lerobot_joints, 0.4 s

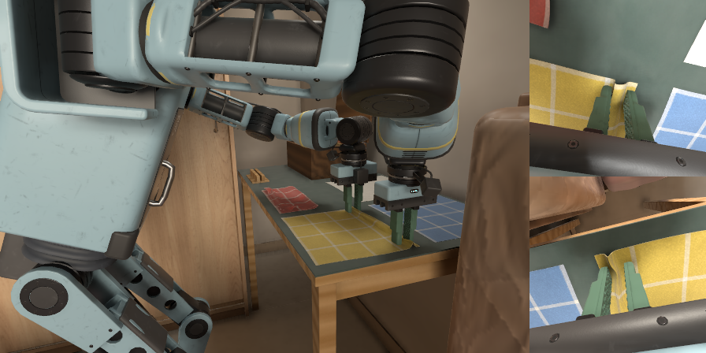R joints 106 35 -105 86 -96 70 -37, 541 -207 793, 1 0 -100, -100 0 -1, 17. L joints 89 2 -76 65 61 -89 -31, 541 -15 793, 1 0 -100, 100 0 1, 17. Torso joints 425. Base. Camera 151 -660 1073, 22 95 -24, 97 -24 -6
{"right_j1.pos": 106.4, "right_j2.pos": 35.0, "right_j3.pos": -104.8, "right_j4.pos": 86.2, "right_j5.pos": -96.2, "right_j6.pos": 70.0, "right_j7.pos": -36.6, "right_grip.pos": 16, "left_j1.pos": 88.6, "left_j2.pos": 2.2, "left_j3.pos": -76.2, "left_j4.pos": 64.9, "left_j5.pos": 60.8, "left_j6.pos": -89.5, "left_j7.pos": -30.5, "left_grip.pos": 15, "t1.pos": 424.9, "forward.pos": 0.0, "left.pos": 0.0, "turn_left.pos": 0.0}

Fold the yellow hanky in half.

{"right_j1.pos": 106.4, "right_j2.pos": 35.4, "right_j3.pos": -104.9, "right_j4.pos": 87.2, "right_j5.pos": -96.2, "right_j6.pos": 70.2, "right_j7.pos": -36.1, "right_grip.pos": 9, "left_j1.pos": 88.1, "left_j2.pos": 2.6, "left_j3.pos": -76.4, "left_j4.pos": 66.1, "left_j5.pos": 60.7, "left_j6.pos": -89.7, "left_j7.pos": -29.7, "left_grip.pos": 9, "t1.pos": 424.6, "forward.pos": 0.0, "left.pos": 0.0, "turn_left.pos": 0.0}
